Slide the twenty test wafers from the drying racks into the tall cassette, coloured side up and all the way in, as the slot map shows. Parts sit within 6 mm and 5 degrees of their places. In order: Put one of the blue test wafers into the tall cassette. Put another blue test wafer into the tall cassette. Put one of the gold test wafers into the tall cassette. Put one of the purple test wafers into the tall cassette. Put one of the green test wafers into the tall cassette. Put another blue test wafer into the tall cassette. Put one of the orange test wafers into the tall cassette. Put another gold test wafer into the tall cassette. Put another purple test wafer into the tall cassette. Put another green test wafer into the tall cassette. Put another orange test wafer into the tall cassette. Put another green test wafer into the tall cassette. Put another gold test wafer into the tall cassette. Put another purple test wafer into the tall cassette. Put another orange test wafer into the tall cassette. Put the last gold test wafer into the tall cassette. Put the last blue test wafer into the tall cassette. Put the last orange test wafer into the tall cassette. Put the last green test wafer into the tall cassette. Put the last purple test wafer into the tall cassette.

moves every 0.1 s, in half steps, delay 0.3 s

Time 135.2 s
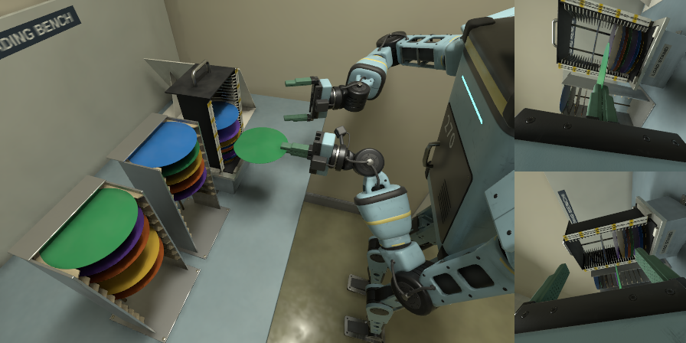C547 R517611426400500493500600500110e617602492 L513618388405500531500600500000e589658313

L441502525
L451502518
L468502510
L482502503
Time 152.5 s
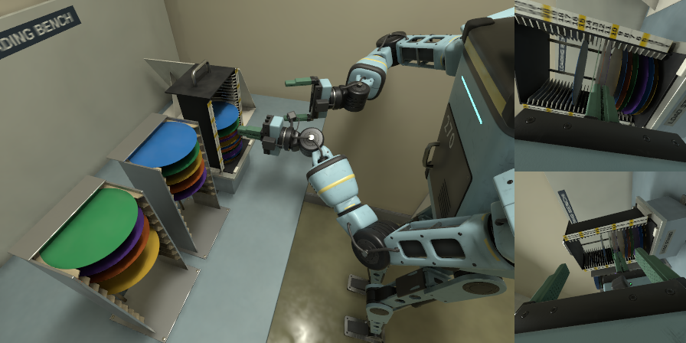C547 R517611426400500493500600500110e617602492 L481622407405500531500600500002e568647326

L537500484
L548498472500500500514e522522470
L539494444
L520486416
L498470406
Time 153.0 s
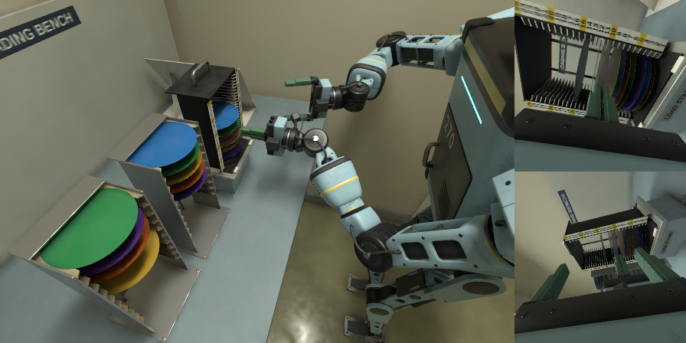C547 R517611426400500493500600500110e617602492 L487622405405500531500600500002e572650322

L480452410
L472438417
L470434419
L471436421
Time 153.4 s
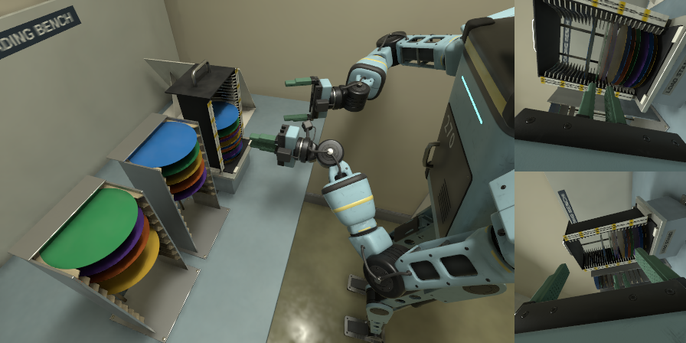C547 R517611426400500493500600500110e617602492 L490617388405500531500600500016e571653308

L471442421
L470452417
L467462414
L456478421
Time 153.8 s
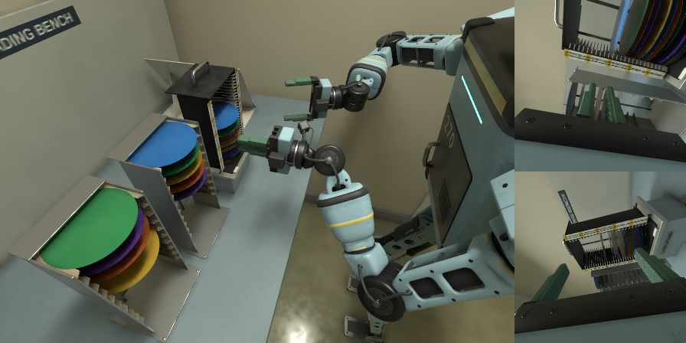C547 R517611426400500493500600500110e617602492 L485605373405500531500600500016e565651300

L445492440
L443500472
L447502498
L449502512
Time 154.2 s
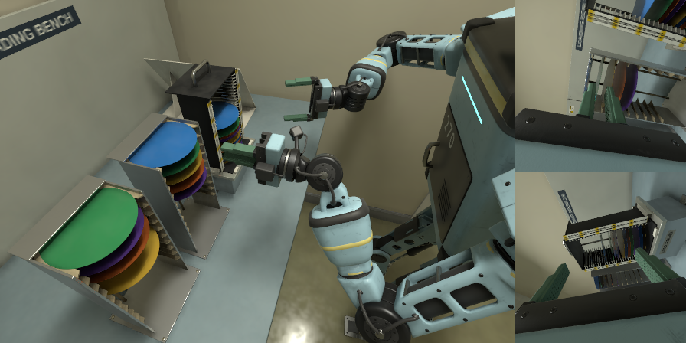C547 R517611426400500493500600500110e617602492 L476597353405500531500600500016e558645284

L454502514
L466502513
L477502507
L489500504
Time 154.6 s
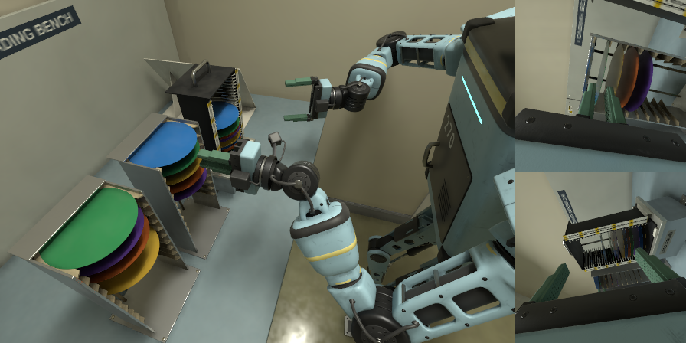C547 R517611426400500493500600500110e617602492 L465597352405500531500600500016e554643285

hold
hold
hold
L500500500500500500484
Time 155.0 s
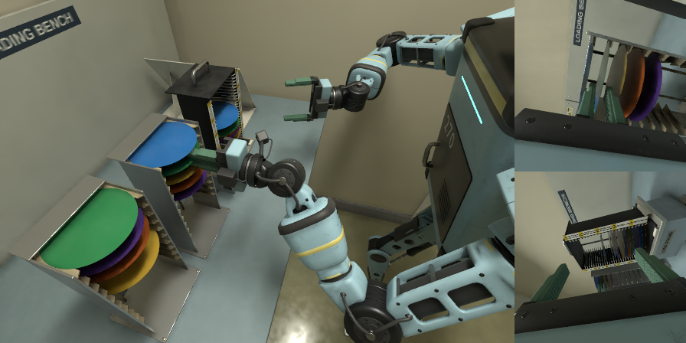C547 R517611426400500493500600500110e617602492 L460597354405500531500600500016e551641287

hold
hold
hold
hold
hold
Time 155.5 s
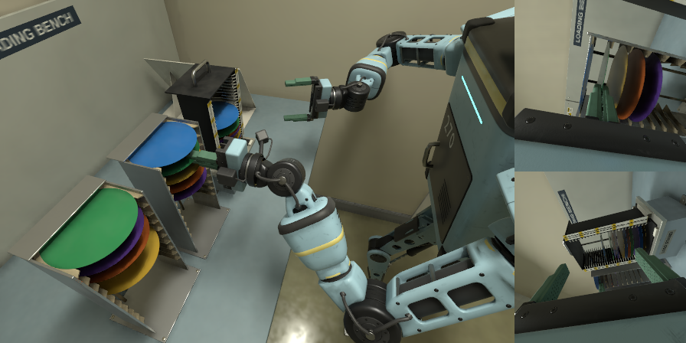C547 R517611426400500493500600500110e617602492 L460597354405500531500600500000e551641287

L510498497
L518496492
L532498488
L543500484
L551500482
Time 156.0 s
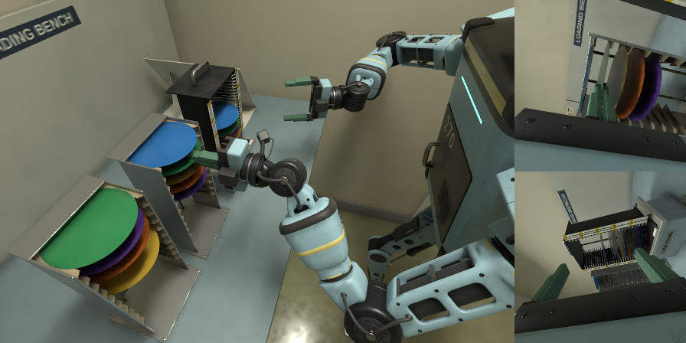C547 R517611426400500493500600500110e617602492 L462597354405500531500600500000e552641286

L555498483
L559500481
L565502480
L572500475
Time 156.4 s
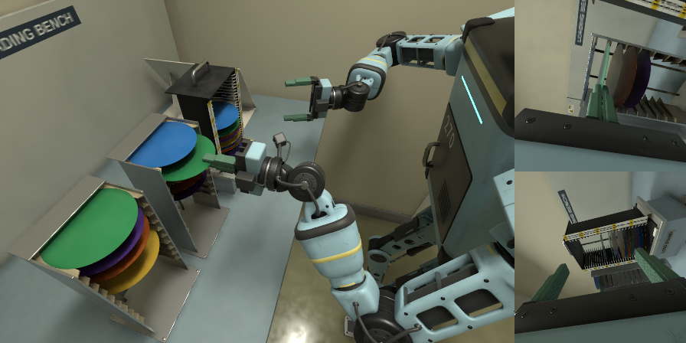C547 R517611426400500493500600500110e617602492 L471597350405500531500600500000e556644283

L575498479
L575496493
L576500514
L569506545
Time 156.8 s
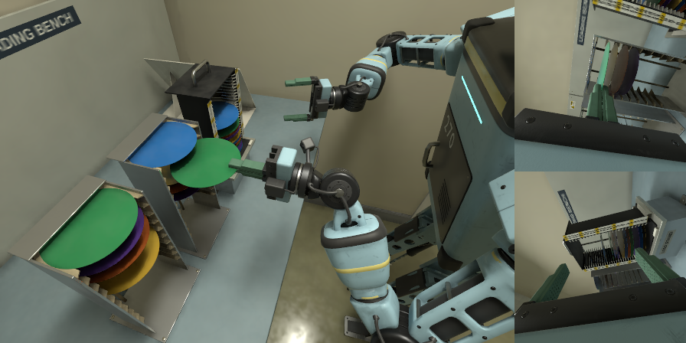C547 R517611426400500493500600500110e617602492 L487597345405500531500600500000e565648276

L558512570
L543526585
L534540588
L528554588
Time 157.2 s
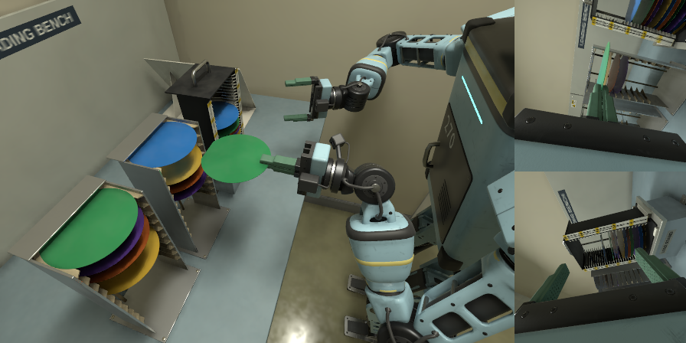C547 R517611426400500493500600500110e617602492 L501597351405500531500600500000e569652281

L526558588
L527554592
L527544594e523502560
L519528595
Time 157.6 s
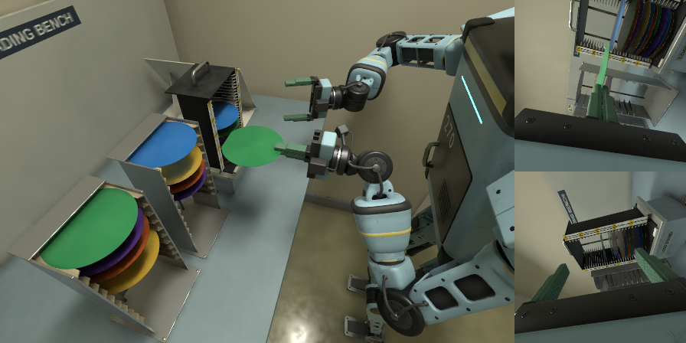C547 R517611426400500493500600500110e617602492 L509608372405500531500600500000e579657299

L503516591
L475506575
L453502557
L444498534
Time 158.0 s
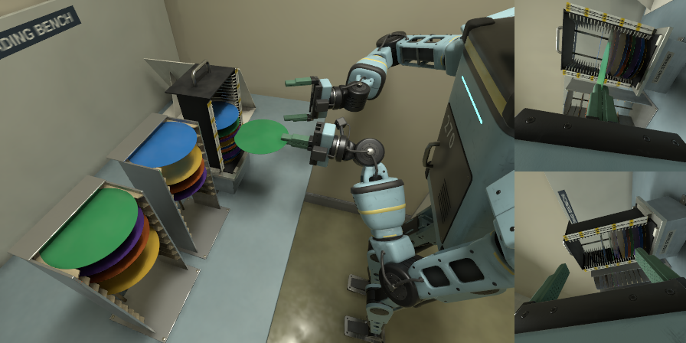C547 R517611426400500493500600500110e617602492 L512615392405500530500600500000e582657313

L445496519
L459496511
L475498506
L488500502
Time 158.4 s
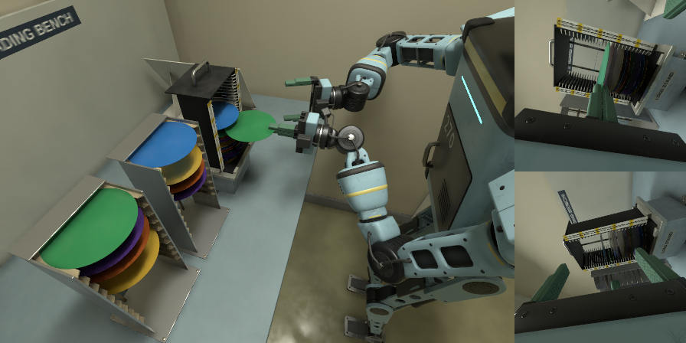C547 R517611426400500493500600500110e617602492 L502615401405500531500600500000e576652321

hold
hold
hold
L496500501
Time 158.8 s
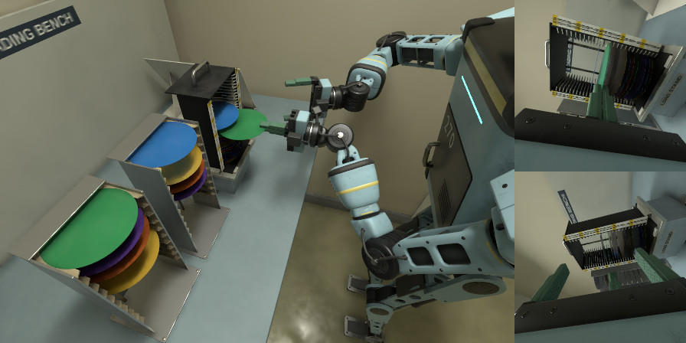C547 R517611426400500493500600500110e617602492 L498615402405500531500600500000e574651322

L490502503
L483502505
L477500507
L471500509
L468500510
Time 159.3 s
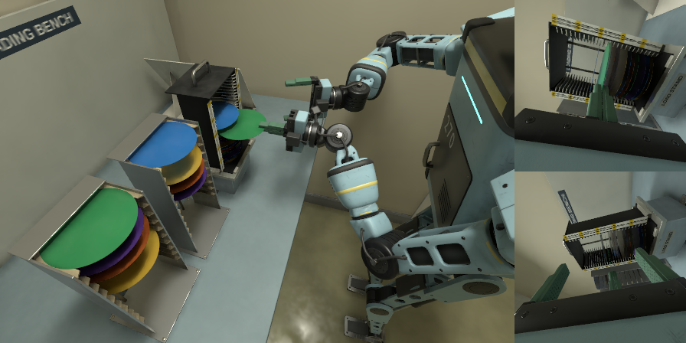C547 R517611426400500493500600500110e617602492 L497615403405500531500600500000e573651322

L466502511
L466502513
L468502510
L471502509
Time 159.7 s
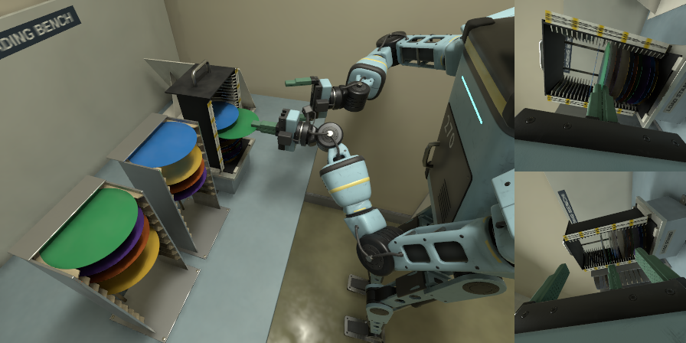C547 R517611426400500493500600500110e617602492 L491615404405500531500600500000e570649323

L481502506
L489502504
hold
hold
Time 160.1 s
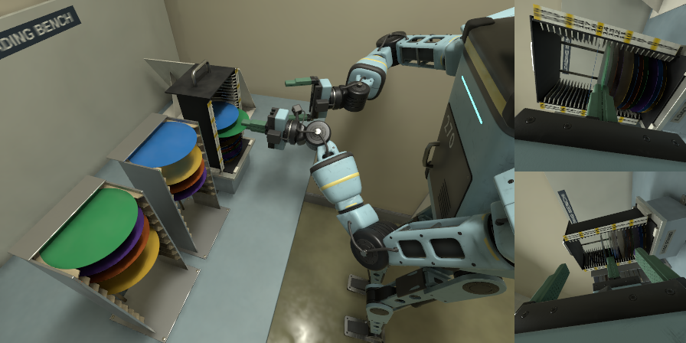C547 R517611426400500493500600500110e617602492 L484616407405500531500600500000e566646326

hold
L500500500500500500514
L500500500500500500510
hold
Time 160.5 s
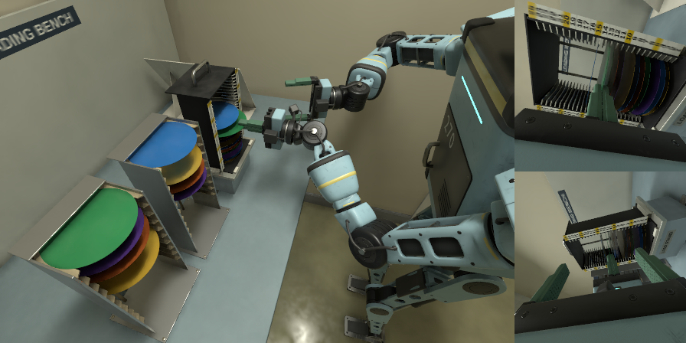C547 R517611426400500493500600500110e617602492 L483616407405500531500600500000e566645326

hold
hold
hold
L508500498
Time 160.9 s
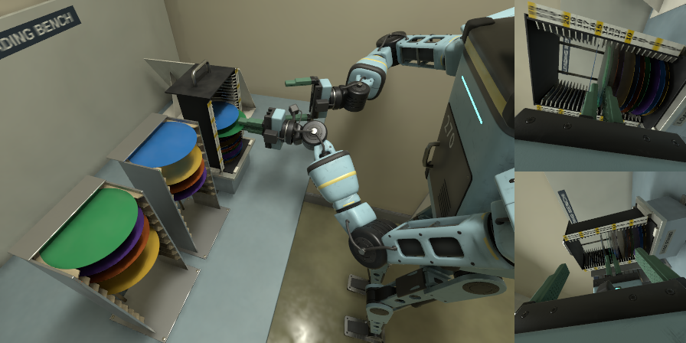C547 R517611426400500493500600500110e617602492 L483616407405500531500600500010e566645326

L517500495
L525500492
L526500490
L522502491
L517502495500500500496
L510506497
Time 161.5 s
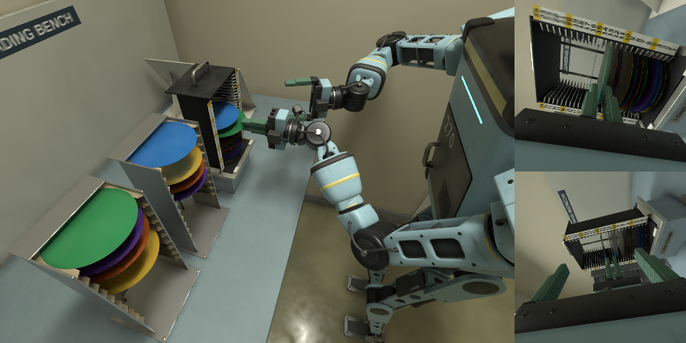C547 R517611426400500493500600500110e617602492 L486616406405500531500600500010e568647325

L501508497
Le494500495
hold
hold
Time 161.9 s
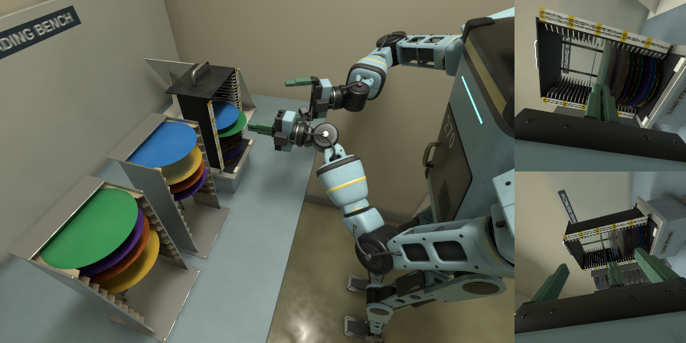C547 R517611426400500493500600500110e617602492 L490617405405500531500600500002e570649323

hold
hold
hold
L498500501
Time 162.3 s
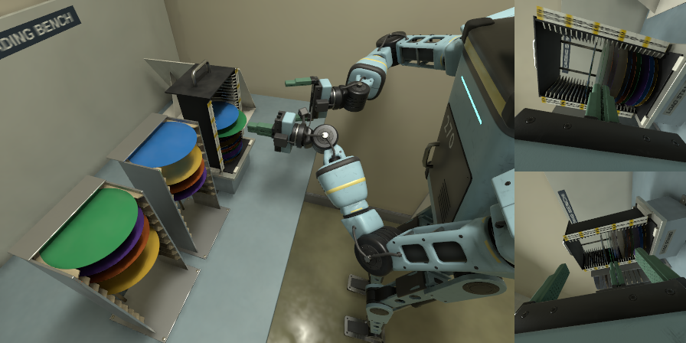C547 R517611426400500493500600500110e617602492 L489617405405500531500600500002e569649323

L496502501
L490500503
L487500504
L485500507
L483500507
L481498506
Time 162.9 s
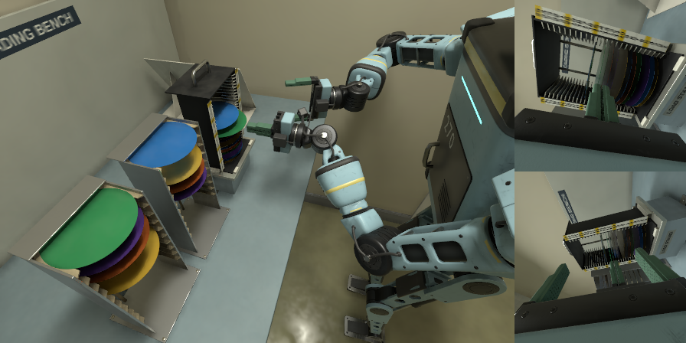C547 R517611426400500493500600500110e617602492 L488617405405500531500600500002e569648323

L481500506
L485502507
L487502506
L490500503
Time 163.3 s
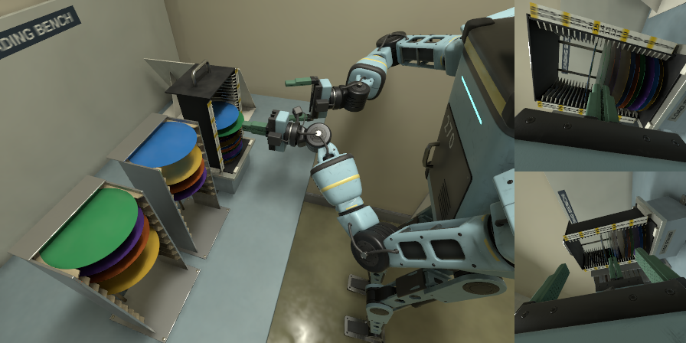C547 R517611426400500493500600500110e617602492 L484617406405500531500600500002e566646325

L494498502
L498500501
hold
hold
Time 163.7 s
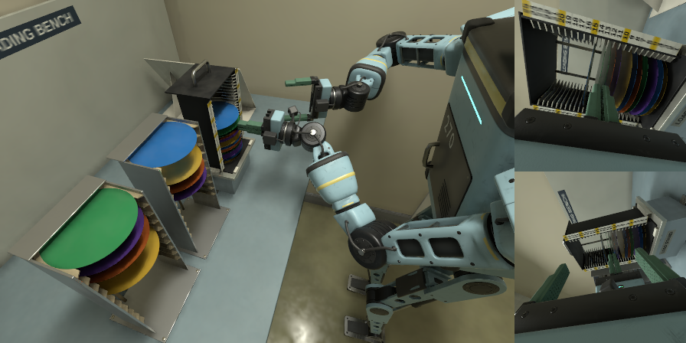C547 R517611426400500493500600500110e617602492 L482617407405500531500600500002e565645326

hold
L507500496
L518500492
L535502485
L545500471501500502514
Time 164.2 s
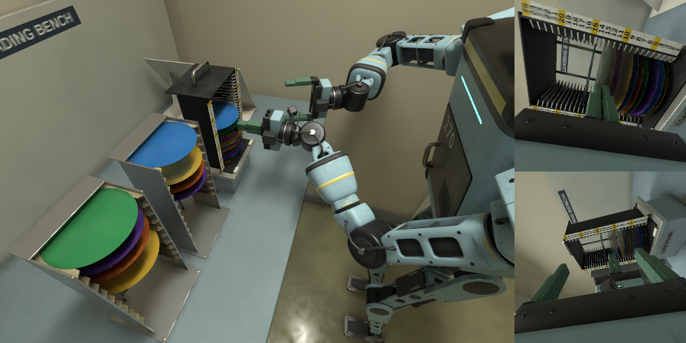C547 R517611426400500493500600500110e617602492 L482617407405500531500600500002e566645325

L537500444
L518500419
L495500403
L478500398
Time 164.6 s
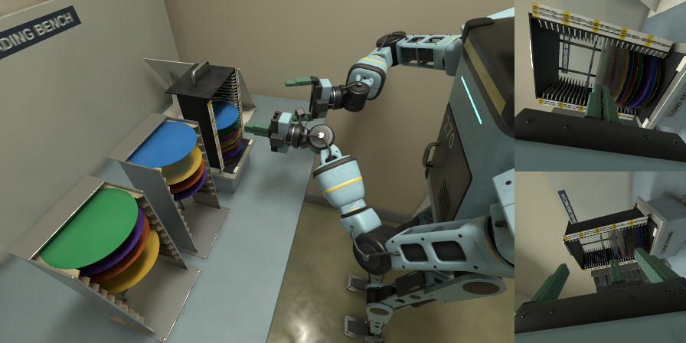C547 R517611426400500493500600500110e617602492 L490617402405500531500600500010e570650319

L468500397e486502408
L464502398
L462504401
L465506402
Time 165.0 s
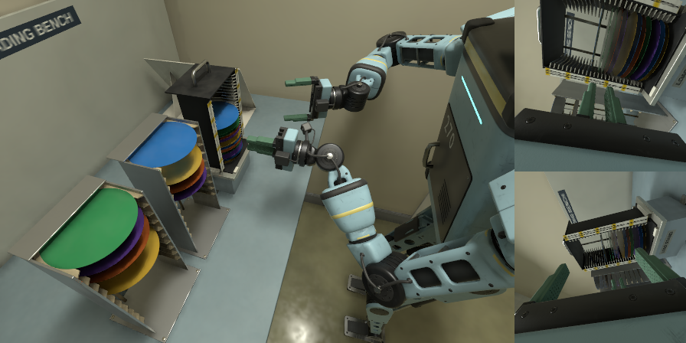C547 R517611426400500493500600500110e617602492 L488617382405500531500600500016e570654301

L467504401
L471506400
L471504400
L469500403
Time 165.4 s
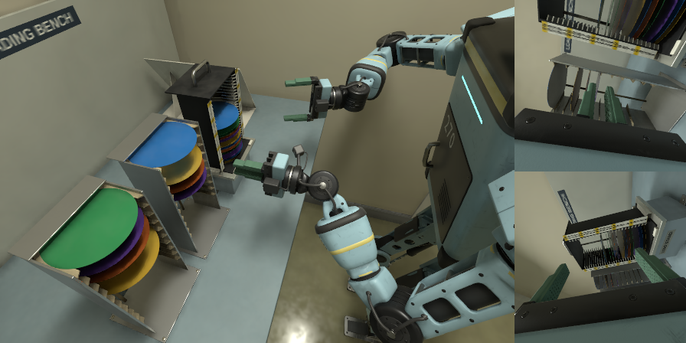C547 R517611426400500493500600500110e617602492 L480618360405499531499600500016e569651281

L467498401
L466500399
L468500399
L469498403
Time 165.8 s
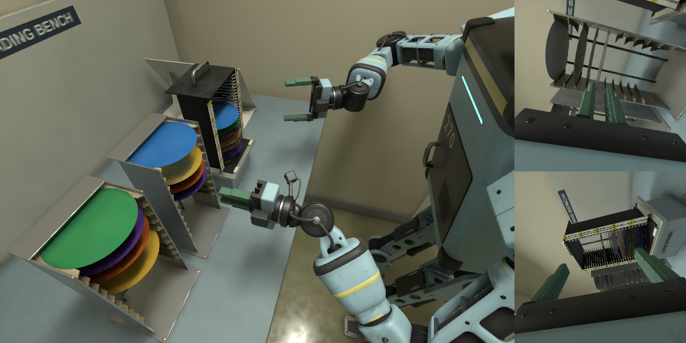C547 R517611426400500493500600500110e617602492 L474619339405499531499600500016e570646262

L469498403
L468502405
L456502420
L441500439
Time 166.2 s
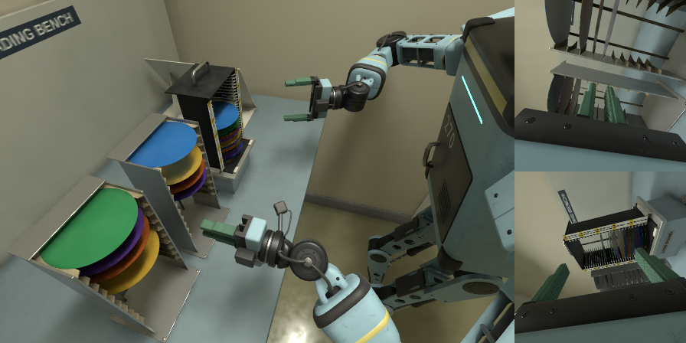C547 R517611426400500493500600500110e617602492 L467618317405499531499600500016e573637246

L439498471
L443500499
L450500514
L455500516
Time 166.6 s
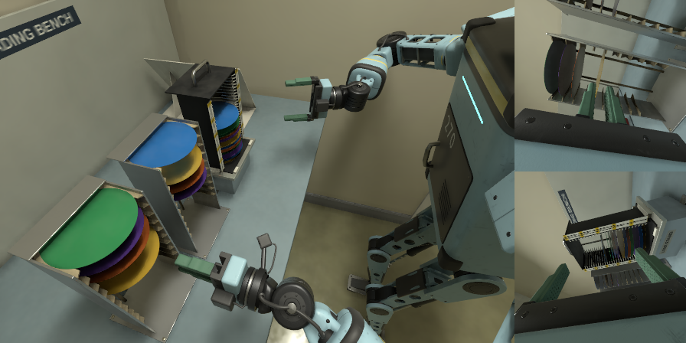C547 R517611426400500493500600500110e617602492 L456618301405499531499600500016e570630241

L466500511
L477500505
L488500502
hold
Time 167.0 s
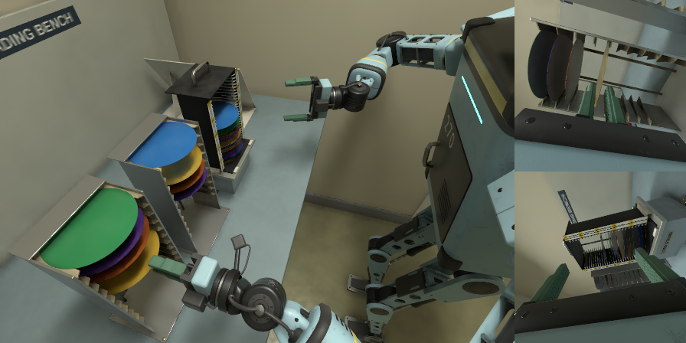C547 R517611426400500493500600500110e617602492 L447618303405499531499600500016e564629246

hold
hold
L500500500499500498484
hold
L500498500500500500500
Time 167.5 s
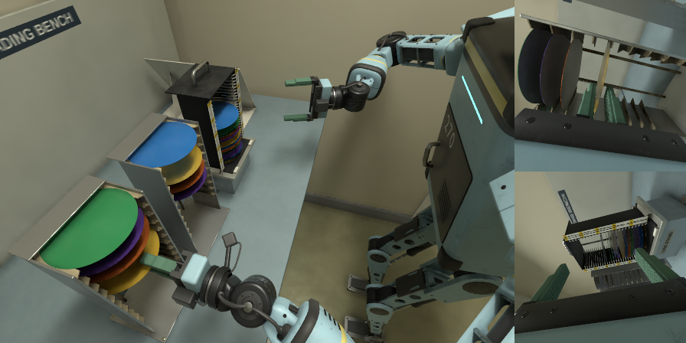C547 R517611426400500493500600500110e617602492 L443618304405499531499600500016e561629247

hold
hold
hold
L506498498
L515496493
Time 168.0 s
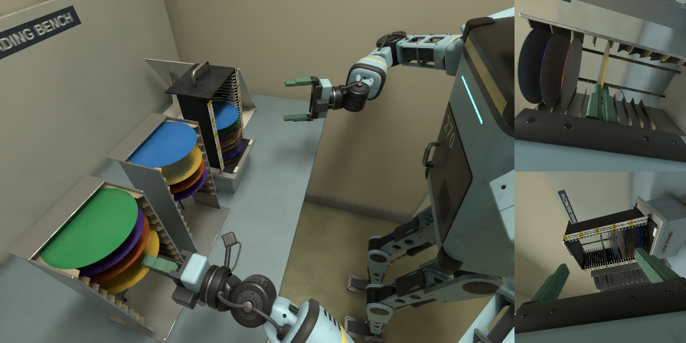C547 R517611426400500493500600500110e617602492 L443618304405500531500600500000e561628247

L532494488
L546496486
L550498486
L550500486
L555500481
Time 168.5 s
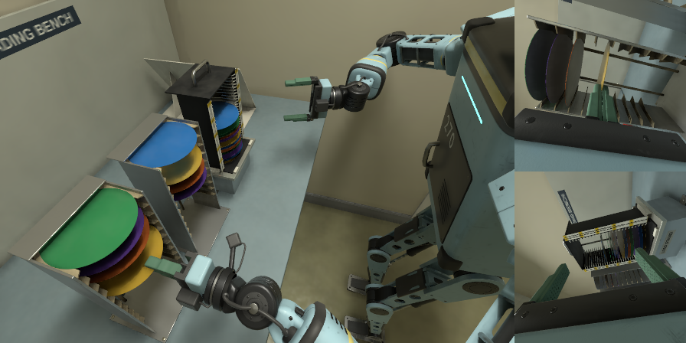C547 R517611426400500493500600500110e617602492 L448617302405500531500600500000e566628243

L561502474
L567502473
L570500476
L574498487
